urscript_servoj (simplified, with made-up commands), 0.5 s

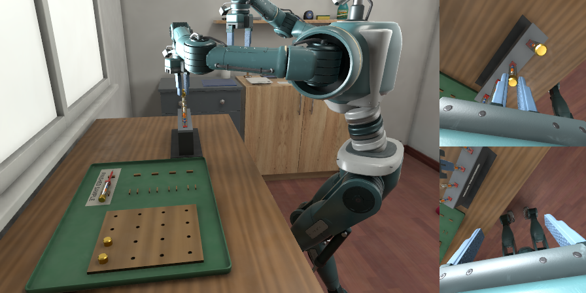R joints 103 10 -68 85 -78 115 -100, 416 -3 331, 0 0 -100, 0 -100 0, 110. L joints 92 25 -82 69 -91 99 -161, 565 148 187, 0 0 -100, -42 -91 0, 17. Torso joints 376. Base. Camera -187 1048 442, 51 -77 -38, -84 -55 0
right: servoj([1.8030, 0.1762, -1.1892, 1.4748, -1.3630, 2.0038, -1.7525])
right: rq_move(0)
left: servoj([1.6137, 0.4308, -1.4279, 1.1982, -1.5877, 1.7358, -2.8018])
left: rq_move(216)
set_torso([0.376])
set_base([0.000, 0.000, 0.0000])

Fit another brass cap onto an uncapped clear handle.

left: servoj([1.6143, 0.4317, -1.4279, 1.2011, -1.5873, 1.7365, -2.8460])
left: rq_move(182)
